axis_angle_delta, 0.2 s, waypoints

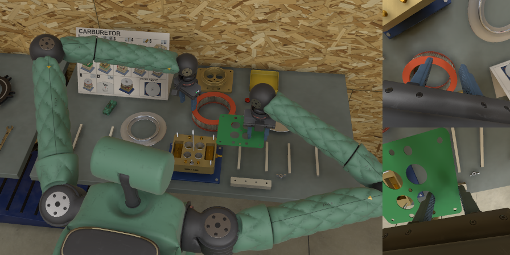R 525 -317 199, 0 0 -100, 9 -100 0, 48. L 691 -19 142, -1 0 -100, 56 83 -1, 53. Base. Camera -575 -334 1512, 63 15 -76, 21 -98 -2

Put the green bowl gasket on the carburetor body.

right position: -1.6 5.9 2.5; rotation: 0.11 0.06 0.99 0.5; gripper: 3.8
left position: 6.6 -0.5 -1.2; rotation: 0.02 -0.04 1.00 16.1; gripper: 6.2
base: 0.0 0.0 0.0
